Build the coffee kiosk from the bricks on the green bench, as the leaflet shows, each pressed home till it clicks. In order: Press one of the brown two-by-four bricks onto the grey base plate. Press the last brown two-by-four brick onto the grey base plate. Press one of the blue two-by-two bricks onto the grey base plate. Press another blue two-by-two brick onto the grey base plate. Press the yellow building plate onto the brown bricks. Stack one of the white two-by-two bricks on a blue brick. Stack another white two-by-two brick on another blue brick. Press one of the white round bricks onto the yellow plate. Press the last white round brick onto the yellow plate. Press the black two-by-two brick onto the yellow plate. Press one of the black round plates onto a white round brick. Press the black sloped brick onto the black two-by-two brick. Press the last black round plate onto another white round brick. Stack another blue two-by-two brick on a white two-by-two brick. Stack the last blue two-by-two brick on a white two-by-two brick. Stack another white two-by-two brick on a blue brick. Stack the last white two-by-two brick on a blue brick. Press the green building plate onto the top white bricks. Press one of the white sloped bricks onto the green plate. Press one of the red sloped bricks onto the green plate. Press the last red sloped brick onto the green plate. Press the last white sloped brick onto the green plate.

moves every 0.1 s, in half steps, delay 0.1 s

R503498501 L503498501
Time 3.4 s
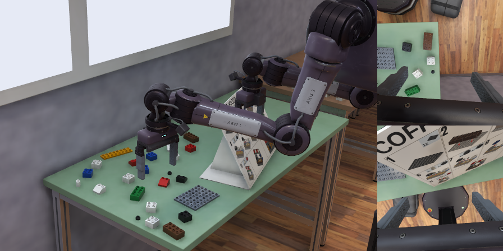C524 R556672653500600500569500573110e645633639 L483671566500600500431500427110e572634554

hold
L497500503500504504500
R504500499 L488504509497510510500
L481508518495518515500
L474510527497524520500
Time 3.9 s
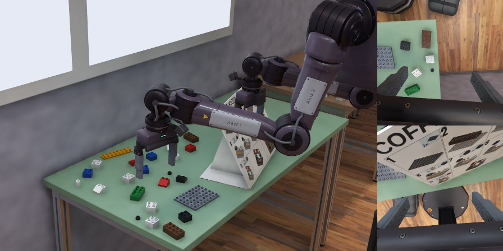C524 R556672653500600500569500573110e644633639 L481672567497600499429497430110e572634554

L466510541499530526500
L463508559499538532500
L463504578503546535500e500500489
L467498600507552536500e491498482
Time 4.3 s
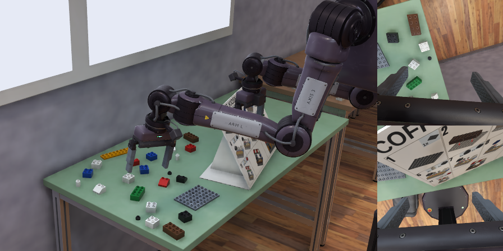C524 R556672653500600500569500573110e644633639 L474675576478598501417482448110e573634552

L477490620512560536500e482494475
L491482629515566535500e468488461
L509478619513566527500e448480447
L521486584504560516500e433470442
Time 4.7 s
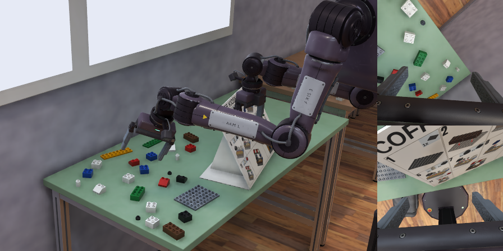C524 R556672653500600500569500573110e644633639 L469673601458588522409460485110e569633546

L528498541496550506500e429462443
L532510505490540497500e431454443
L538522477484534491500e434448446
L542530452480530486500e440442448
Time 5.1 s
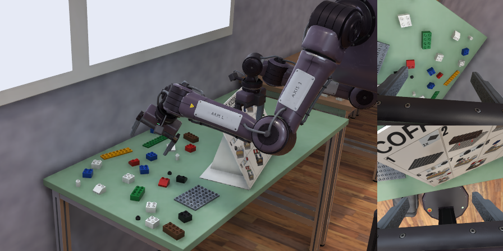C524 R556672653500600500569500573110e644633639 L474673612464586536413455520110e555625533

L542532431478524483500e445440452
L541530412475516480500e451440456
L539526400473510478500e459442464
L535518395473506478500e465446470
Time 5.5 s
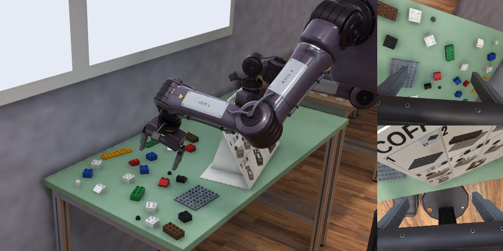C524 R556672653500600500569500573110e645633639 L483681598481595526414471543110e544613521

L530510399475502480500e472452476
L525504409478498483500e478460481
L522500423482496486500e482468487
L517498442486498490500e489478493
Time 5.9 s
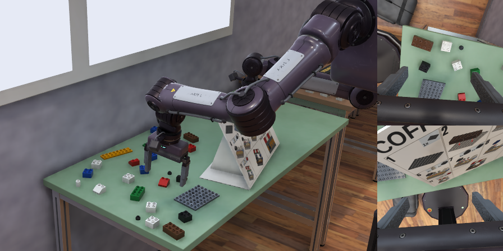C524 R556672653500600500569500573110e645633639 L488684576495600508413492548110e538602515

L510496464490498495500e493486498
L507498485
L506498498
L504498500
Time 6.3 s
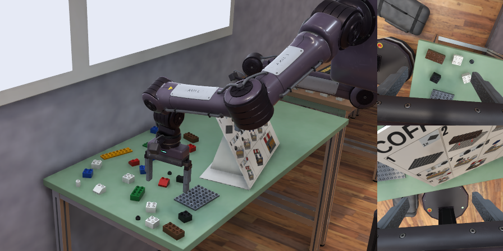C524 R556672653500600500569500573110e645632639 L490684568500600500412500547110e537598513

hold
hold
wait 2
L506496500
hold
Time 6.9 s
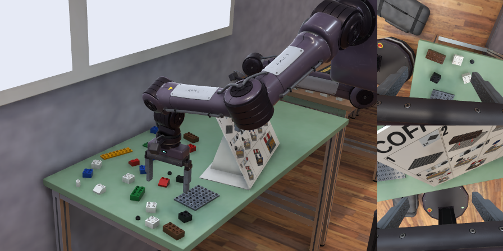C524 R556672653500600500569500573110e645632639 L490684568500600500412500547110e537598513

hold
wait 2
R507504506501498502500
R517514517504494500500
R529526532507488502500
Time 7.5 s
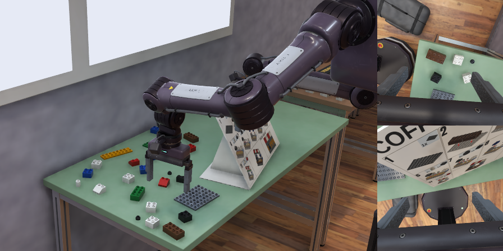C524 R557673653500600501568499574110e645633639 L491684568500600500412500547110e537598513

R542538544510482503500
R557548553512476504500
R569554557514470503500
R580556557514464503500
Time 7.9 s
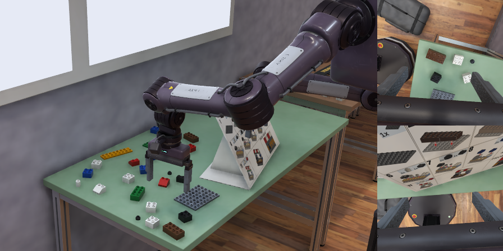C524 R567682663498600509555494583110e655635641 L491684568500600500412500547110e537598513

R592554555513458501500e585502510
R603550544511452500500e589496515
R619548536508446499500e601486519
R622538522503444497500e599476518
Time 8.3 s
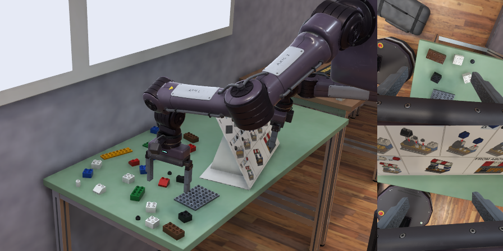C524 R588694674493598516525486596110e675635644 L491684568500600500412500547110e537598512

R621526508500444494500e590470517
R621520497496444491500e582466518
R618512489494446489500e573464517 L502498499
R611504483491452488500e561464515
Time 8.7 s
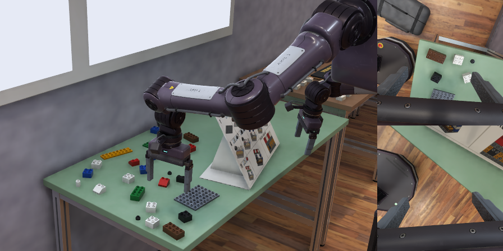C524 R613699674491599512482487598110e697628648 L491684568500600500412500547110e537598513

R600500481489458487500e548468514
R585496483489466487500e535472512
R568494487490474491500e523480510
R546496491493484494500e513488506
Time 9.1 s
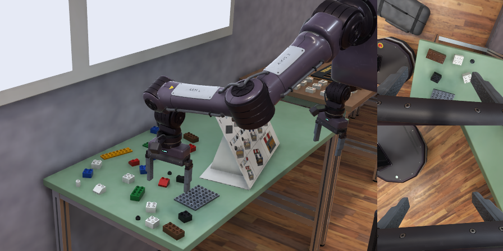C524 R634699670498600502453497588110e709620651 L491683568500600500412500547110e537598513

R524498495496492495500
R508500499499498498500
hold
R502500499
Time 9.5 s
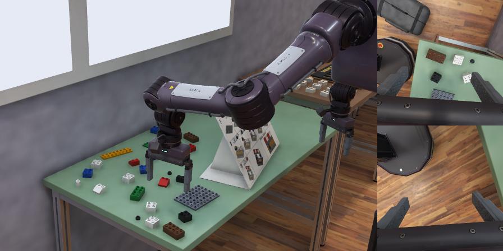C524 R638698669500600500448500586110e712618652 L491683568500600500412500547110e537598513

hold
R501494504500498500500 L505494502
R502484510500492500500e492500518 L508484505500502500500e493492503
R499470520500482500500e491488544 L511470513500504500500e485480501
R496454529500472500500e488474575 L514452520500506500500e478468500
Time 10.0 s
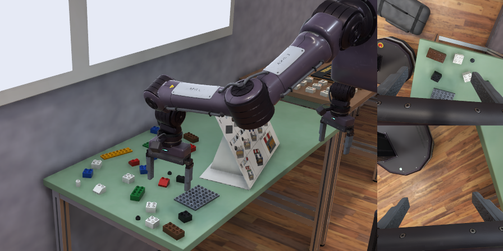C524 R638697670500600500446500584110e711618653 L491682568500600500412500547110e536597513

R494438541500464500500e487448608 L520438529500506500500e475458501
R495426549500458500500e486418627 L522428535500508500500e467442504
R499424548500458500500e484406615 L522426535500508500500e465432505
R500434540497462499500e487416584 L521434526499508498500e471438507
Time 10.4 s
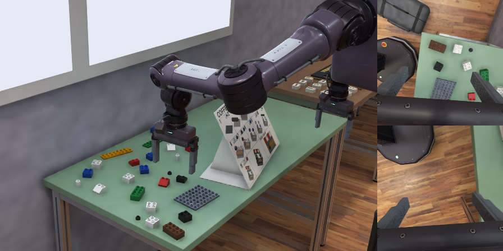C524 R636684678500600501426499567110e709606675 L495670574499600500414500552110e531587512

R499440537497466499500e487428561 L519440521501506497500e476444509
R498442533500468500500e487434545 L518444519502506499500e478448510
R497446531500470500500e490442536 L516450520500506500500e482452513
R497448531500470500500e494446528 L514452520500506500500e480456516
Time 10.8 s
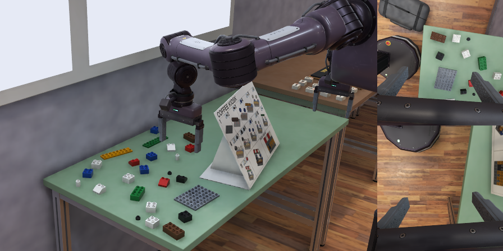C524 R636670687500600500411500545110e707589690 L499656580500600500417500556110e526574513

R497450531500472500500e491452523 L515452522e482456515
R499452530500474500500e490454519 L514452520500504500500e485458516
R498454529498474501500e493454515 L513454518500506500500e487458518
R497454527498474501500e494456513 L513456517500506500500e493460520
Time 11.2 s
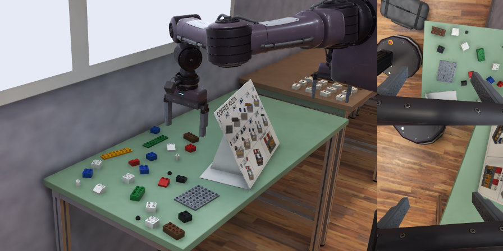C524 R635659694500600500403500525110e706577695 L502646584500600500419500559110e523564516

R498458524500476500500e493460511 L513458517500504500500e493462520
R498462522503478501500e493466509 L512462515500504500500e493466515
R498464522501480502500e494468507 L511466513e494468519
R498464522500482500500e492470507 L509468512500502500500e496470517
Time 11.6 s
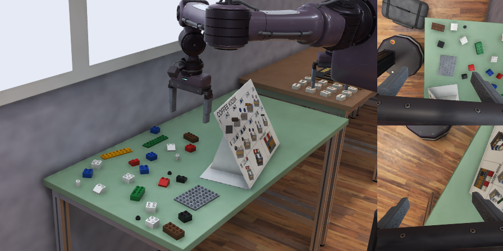C524 R634650700500600500400500506110e706568697 L504637588500600500421500562110e522556518

R499468520500484500500e491472505 L509470512500504500500e497472514
R499474515500488500500e493478505 L508476510e497478514
R500486506500494500500 L506486504
hold
